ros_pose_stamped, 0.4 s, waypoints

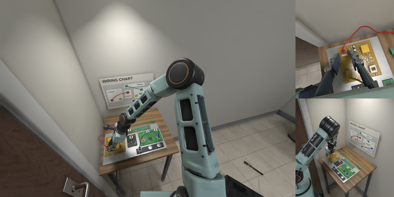R 338 378 79, -8 49 -87, 97 25 5, 34. Base. Camera 7 135 718, 80 0 -60, 0 -100 0
pose: {position: {x: 0.3381, y: 0.3778, z: 0.0795}, orientation: {x: -0.584, y: -0.770, z: -0.177, w: 0.187}}
gripper: {position: 0.0341}
base: {forward: 0.0000, left: 0.0000, turn_left: 0.000}

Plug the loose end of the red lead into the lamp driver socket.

pose: {position: {x: 0.3459, y: 0.3685, z: 0.1207}, orientation: {x: -0.531, y: -0.819, z: -0.174, w: 0.128}}
base: {forward: -0.0001, left: -0.0002, turn_left: 0.000}
